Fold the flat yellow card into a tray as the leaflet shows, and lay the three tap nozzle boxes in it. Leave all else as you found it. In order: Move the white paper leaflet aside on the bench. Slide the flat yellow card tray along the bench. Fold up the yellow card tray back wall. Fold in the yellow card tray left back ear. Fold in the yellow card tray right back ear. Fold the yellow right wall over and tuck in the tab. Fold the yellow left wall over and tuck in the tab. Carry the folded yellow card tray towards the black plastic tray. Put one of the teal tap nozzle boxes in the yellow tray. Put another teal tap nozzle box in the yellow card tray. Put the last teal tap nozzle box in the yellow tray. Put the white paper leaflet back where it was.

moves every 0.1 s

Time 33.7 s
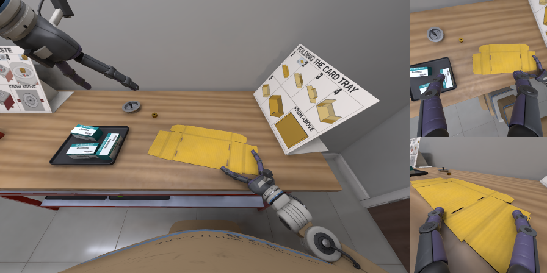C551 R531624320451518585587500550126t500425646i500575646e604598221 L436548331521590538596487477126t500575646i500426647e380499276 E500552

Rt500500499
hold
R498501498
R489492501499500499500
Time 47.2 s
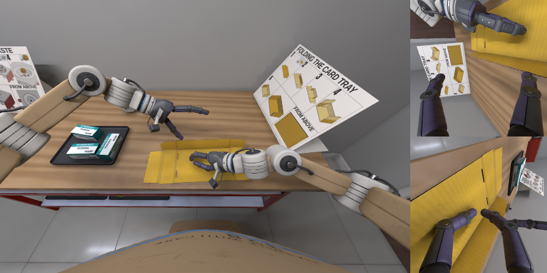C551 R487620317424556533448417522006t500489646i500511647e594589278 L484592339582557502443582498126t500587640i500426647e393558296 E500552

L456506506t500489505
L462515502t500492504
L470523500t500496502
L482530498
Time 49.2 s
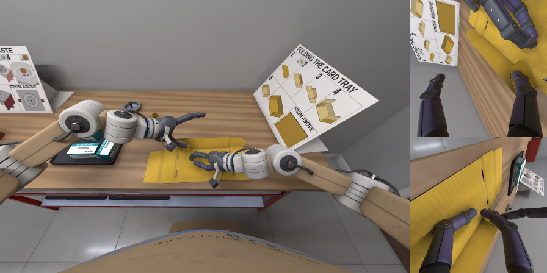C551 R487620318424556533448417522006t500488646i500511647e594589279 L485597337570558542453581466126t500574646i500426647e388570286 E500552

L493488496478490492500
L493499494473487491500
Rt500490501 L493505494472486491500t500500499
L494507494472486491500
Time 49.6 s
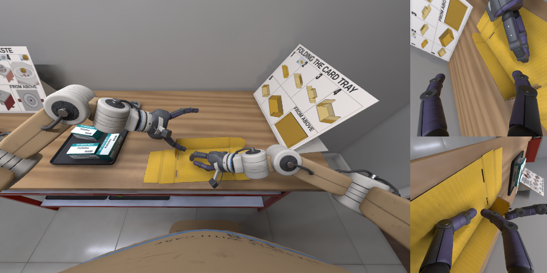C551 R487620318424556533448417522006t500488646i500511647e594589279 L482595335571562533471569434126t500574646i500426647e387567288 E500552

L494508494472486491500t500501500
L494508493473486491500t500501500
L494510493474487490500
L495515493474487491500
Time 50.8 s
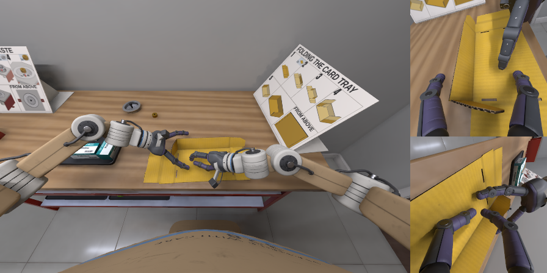C551 R487620318424556533448417522007t500488646i500511647e594589279 L478618330577561517508517402126t500575646i500426647e387578279 E500552

hold
L502499500500499501500t500494500i500506500
L503499499501499501500t500487500i500512500
L504499497502501501500t500488500i500511500
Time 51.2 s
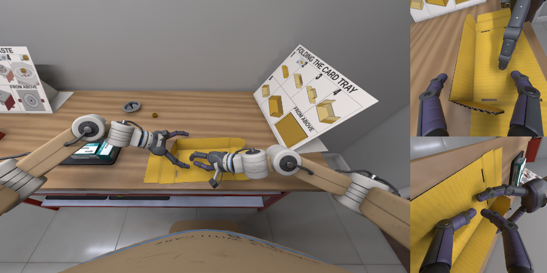C551 R487620318424556533448417522007t500488646i500511647e594589278 L478618330576562518509518402118t500568646i500433647e387578279 E500552

Rt500491501 L503500493502502501500t500491500i500511500
L502500492502502501500t500494500i500511500
L502500491503502500500t500495500i500511500
L503501491503503500500t500495500i500499500
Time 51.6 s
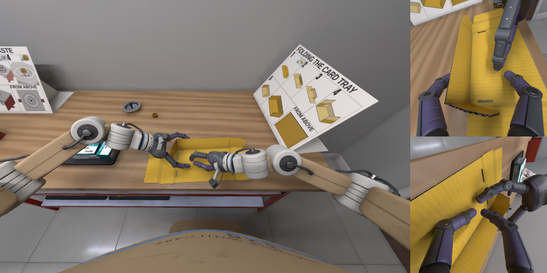C551 R487620318424556533448417522006t500488646i500511647e594589278 L479618327576562518506521402095t500557646i500445647e386578278 E500552

L502503492503503501500t500494500
L502508494t500501500i500505500
L501512496t500495501i500522500
L500512497t500486501i500537497
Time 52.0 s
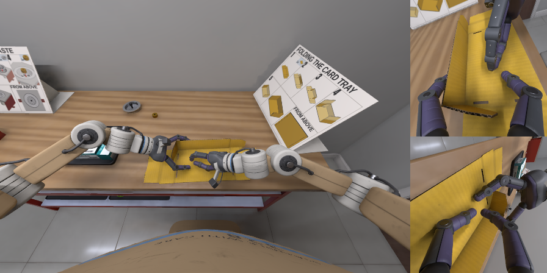C551 R487620318424556533448417522006t500488646i500511647e594589279 L479620325577561517503524403087t500551646i500447647e386579277 E500552

Lt500478500i500543493
L501511500t500482500i500535494
Lt500482497i500533493
Lt500500499i500520497
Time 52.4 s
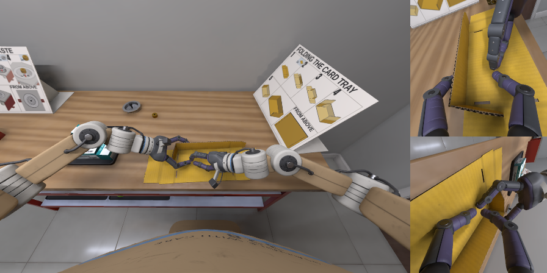C551 R487620317424556533448417522006t500488646i500511647e594589278 L479621326577561518504523403056t500533646i500460646e386580277 E500552

R502511500 Lt500509500i500510499
R502508500t500490502e503507484 Lt500514502i500506500e500500496
R502504500e502505482 L500507494t500516502i500504500e501497496
R502500500e502500483 Lt500517501i500502500e502495495
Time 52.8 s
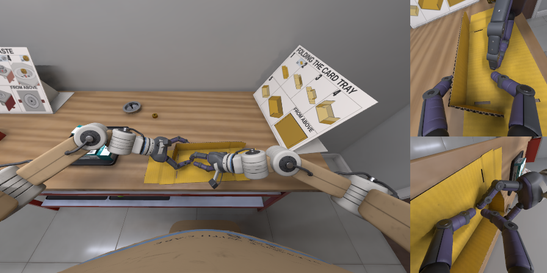C551 R487621317424556533448417522009t500486647i500511647e593591276 L479622326577561519504524403056t500531645i500459646e386580276 E500552

R502494500t500493501e502495486 Lt500518501i500501500e503494495
R502488500e502491489 Li500499500e503492494
R501482499t500498501e500488491 Lt500518501i500499500e504490494
R501479498t500506499e499485493 L500508493t500518502i500499500e505489494
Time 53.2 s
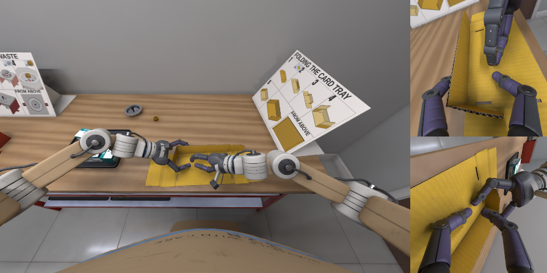C551 R487623318422554533450416521015t500480648i500511647e593593272 L479628326577561518504524403061t500535645i500457646e387582274 E500552

R500478498t500508499e498483495 Lt500507501i500509500e506488494
R500478499e498481496 Li500509500e507488495
R500477500t500503499e498480497 Le508487495
R500476499e498480497 Le508487495
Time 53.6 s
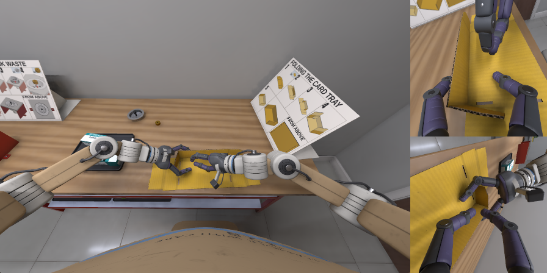C551 R487623318422553533451415521007t500487647i500511647e592594271 L479637326577561517504523403059t500535644i500459647e389585273 E500552

R500476499e498480497 Li500506500e508487496
R500477499e498480498 Le508487496
R500478499e498480498 L499507496e509486497
R500480499e498482497 Le509487497
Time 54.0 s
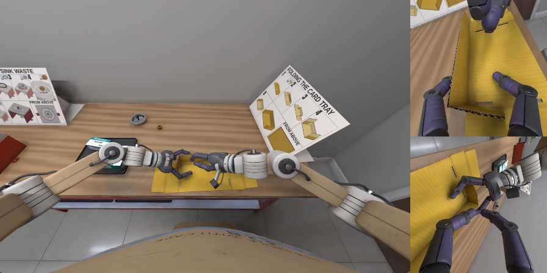C551 R487623318422553533451415520007t500488646i500511647e591595271 L479646326577561517504523403058t500535644i500460647e392588273 E500552

R501482499e498484497 Le509488498
R501483499e498486497 Le508490498
R500486499e498489498 Le507492499
R500488500e497491499 Le506494499
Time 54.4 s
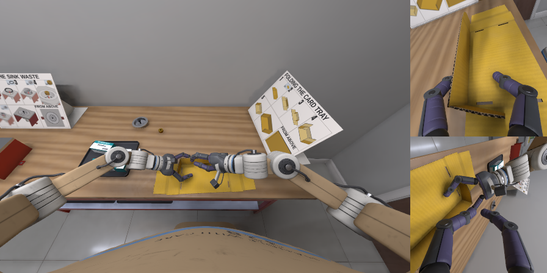C551 R487623318422553533451415520007t500488646i500511647e591596269 L479653326577561517504523403058t500535644i500460647e395589273 E500552

R500491500e498494499 L499506496
R500495499e498497498
hold
hold
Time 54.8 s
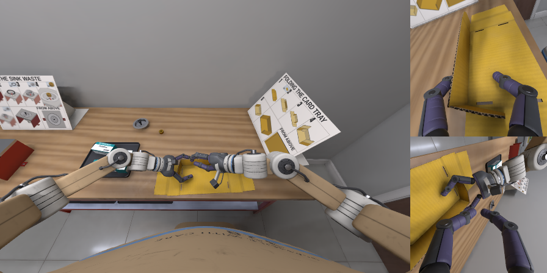C551 R487624319422553533451415520007t500488646i500511647e590597268 L479655326577561517504523403058t500535644i500460647e396590273 E500552

hold
R520496506499498499500t500491500i500510500
R539494513499495498500t500479500i500521500
R549493519499493497500t500472500i500531500
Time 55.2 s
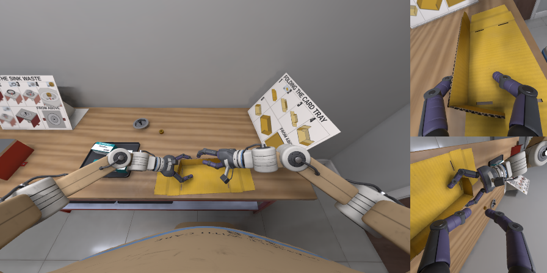C551 R497623322422555529448416519035t500473646i500525647e595594270 L479655326577561517504523403058t500535644i500460647e396590273 E500552

R547495521499493497500t500465500i500537500
R543498526499494498500t500463500i500539500
R540502532499494499500t500468499i500531499
R538505536499494499500t500483499i500520498
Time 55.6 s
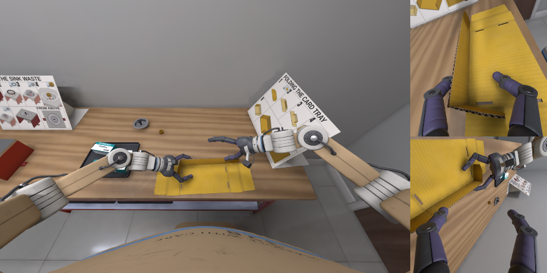C551 R514623334421557522445418515123t500429646i500569647e604585276 L479655326577561517504523403058t500535644i500460647e395590273 E500552

R534507535500495500500t500493500
R526514527500497500500t500498500
R517523517500498499500i500501500
R509530507
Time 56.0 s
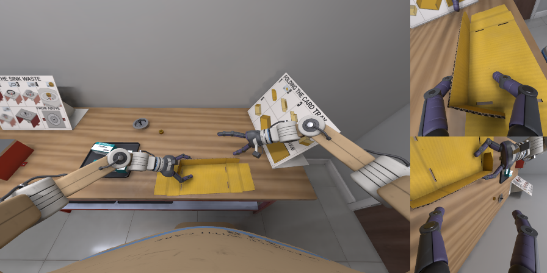C551 R523629343420557518445418513126t500425646i500574646e602579282 L479655326577561517504523403058t500535644i500460647e395590272 E500552

R503530498
R501520483500503500500
R502506471501507500500
R497498465501510500500
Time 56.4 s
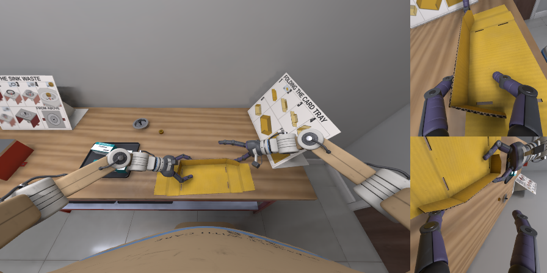C551 R525637337421557523445418516126t500425646i500574646e604584276 L479655326577561517504523403057t500535644i500461647e395590272 E500552

R487497467500511500500
R475497474500511500500
R467498483500511500500
R464498496500511501500
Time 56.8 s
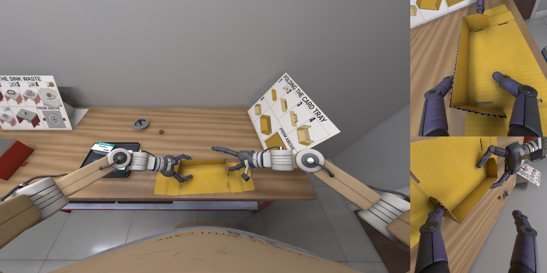C551 R514637328426558534448418524126t500425646i500574647e605591264 L479655326577561517503523403057t500534644i500461647e395590273 E500552

R465499506500511501500t500501500
R471499515500510500500
R479499518500508500500
R488498513500505500500
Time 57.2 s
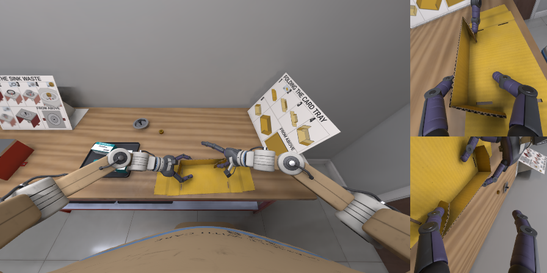C551 R504637335430557543451418531126t500425646i500574647e595597266 L479655326577561517504523403057t500535644i500461647e396590273 E500552

R498499502500503500500
R513498485501507500500t500501500
R527498470501512500500
R539497468501515501500
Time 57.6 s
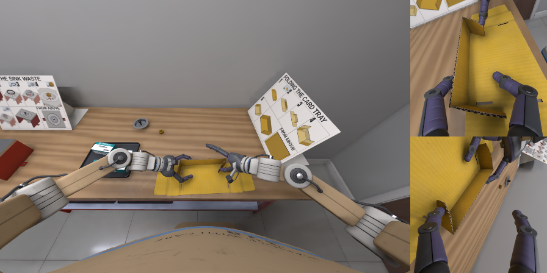C551 R511637328436558551455418536126t500426646i500574647e598598258 L479655326577561517504523403057t500535644i500461647e395590272 E500552

R545497476501516501500
R549497486502518501500
R551496493502520501500e523491461
R551495497503521502500e518490465
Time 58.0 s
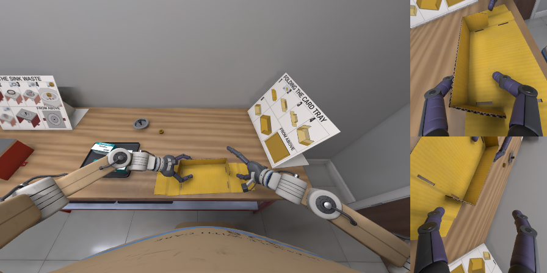C551 R531635324450556566467417545126t500426646i500574647e609596241 L479655326577561517504523403057t500535644i500461647e395590273 E500552

R552497498503520502500e516489467
R552503499503514501500
R548508500502507500500
R532507501
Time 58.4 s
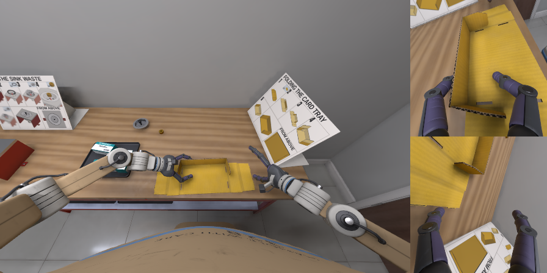C551 R551637324461553575476415547126t500426646i500574647e617589231 L479655326577561517504523403057t500535644i500461647e395590273 E500552

hold
R501499499
hold
R499499499
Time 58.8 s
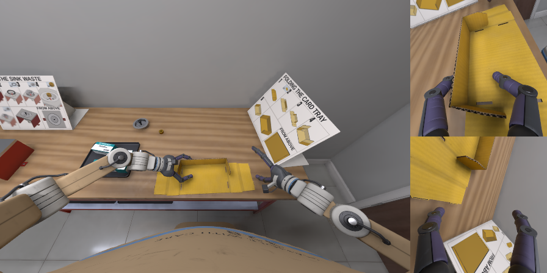C551 R552638324461553575476415547126t500426646i500574647e618588231 L479655326577561517503523403057t500535644i500461647e395590273 E500552

R499505501
R499510502500499500500
R498511501
R496507499
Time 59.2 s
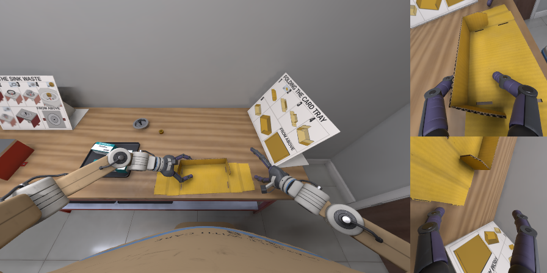C551 R552642325460553575475415547126t500426646i500574647e617589231 L479655326577561517503523403057t500535644i500461647e395590273 E500552

R493503498
R491500498
R490499499
R490498499
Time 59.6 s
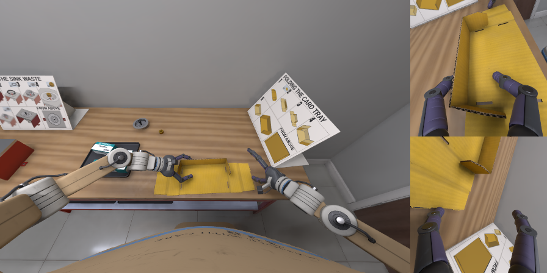C551 R549642325461553575475415547126t500425645i500574647e614592231 L479655326577561517503523403057t500535644i500461647e395590273 E500552

R492495499
R493492498t500501501
R493489498
R493487498t500504502
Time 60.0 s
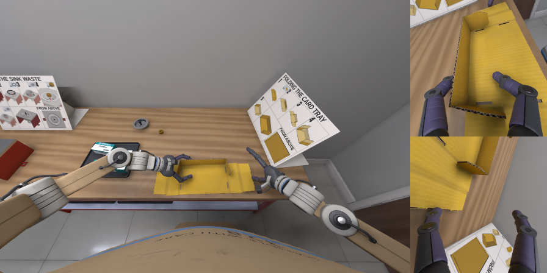C551 R548640324461554575473416547126t500421644i500574647e614592231 L479655326577562517503523403057t500535644i500461647e395590273 E500552

R491486498t500506503
R489486499t500507503
R486486498t500508503
R484487498
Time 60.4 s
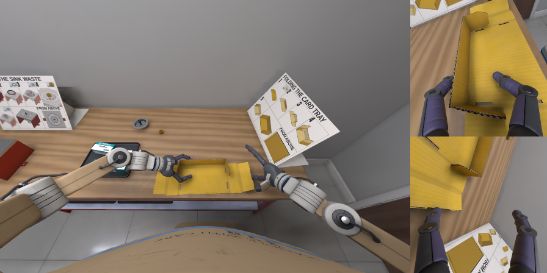C551 R545635324462554575472416547126t500422645i500574647e614592232 L478655326577562517503523403057t500535644i500461647e395590273 E500552

R482489498t500509504
R480492499t500510504
R479495499
R480498500t500508503
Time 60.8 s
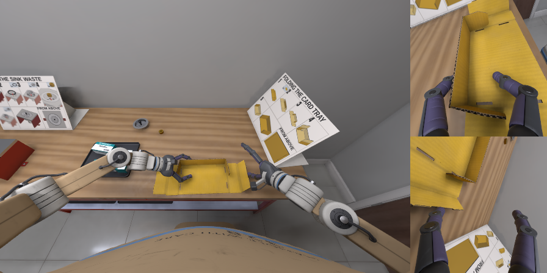C551 R540631324462556574471417548126t500428647i500574647e612594234 L478655327577562517503523403057t500535644i500461647e395590274 E500552

R486501501t500506502
hold
Rt500496498
Rt500494498
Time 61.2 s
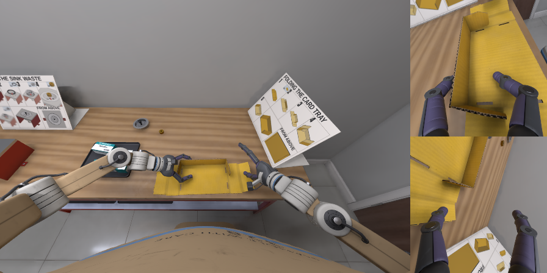C551 R538632324460554574475416547126t500430647i500574647e609596233 L479655326577561517503523403057t500535644i500462647e396590273 E500552

Rt500494498
hold
R501499500
hold
hold
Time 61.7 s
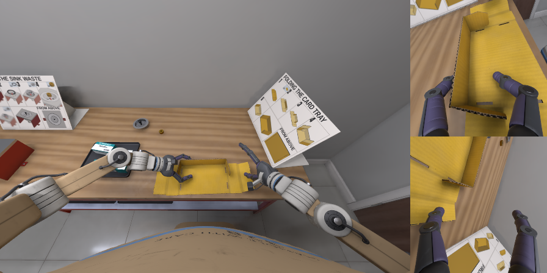C551 R538631324460553575475415547126t500425646i500574647e609596233 L479655326577562517503523403057t500535644i500462647e395590273 E500552

hold
R511494496493505507500t500512500i500488500
R522492493485509514500
R530499490484513518500t500511499i500489499
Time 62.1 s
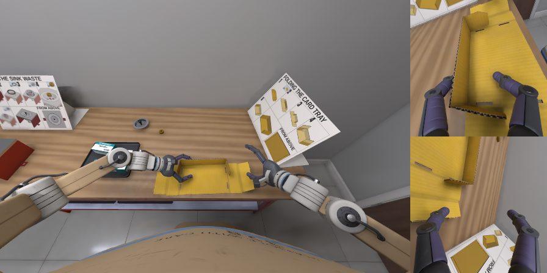C551 R544630323460557571490420559110t500436646i500563647e615592234 L479655326577561517503523403057t500535644i500462647e396590273 E500552

R534509489485515520500t500507499i500490499
R535516488487516520500t500506500i500488500
R535519487488517520500t500505500i500487500
R529521487488517520500t500506500i500487500
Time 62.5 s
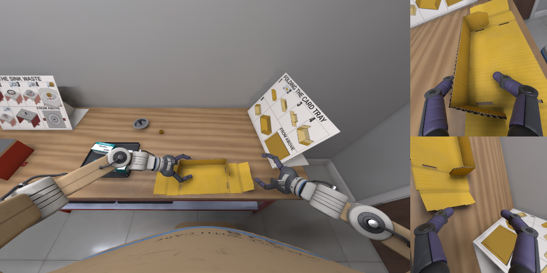C551 R557637318459559570527435571088t500444646i500549646e623582229 L479655326577562517503523403057t500535644i500462647e395590273 E500552

R522523488489517520500t500507500i500488500
R517526488489517521500t500508500i500488500
R512527487488518521500t500508500i500488500
R505526487488517520500t500508500i500488500
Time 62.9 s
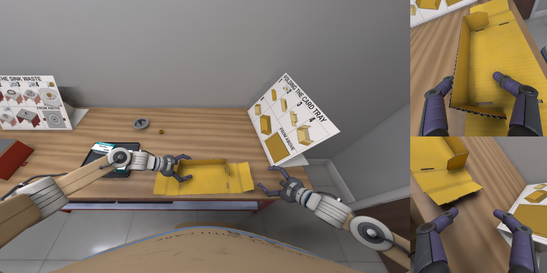C551 R564648313459559570560460569063t500454646i500534646e623582223 L479655326577562517503523403057t500535644i500462647e395590273 E500552

R497525488489516518500t500508500i500489500e487513491
R486520490491513515500t500509500i500495500
R478513492494509510500t500512500i500496500
R473506493t500512500
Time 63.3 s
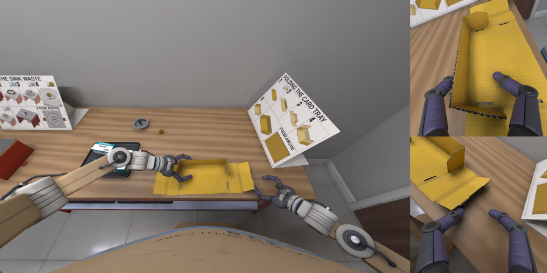C551 R558656309459559570577481561043t500467646i500527647e617588220 L479655326577562517503523403057t500535644i500462647e395590273 E500552

R473502495500500500500t500502500i500496500
R476498498502497497500t500508498i500484496
R479497500503496495500t500517495i500473490
R484493500503496495500t500519494i500474489
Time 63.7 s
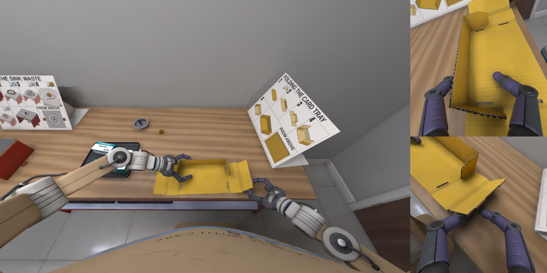C551 R548655309459559570573475563008t500482643i500507641e611592218 L479655327577562517503523403057t500535644i500462647e395590273 E500552

R488489500t500496503i500513504
R491484500500501501500t500487505
R491480499498503504500t500485505
R487479498496505506500t500490503
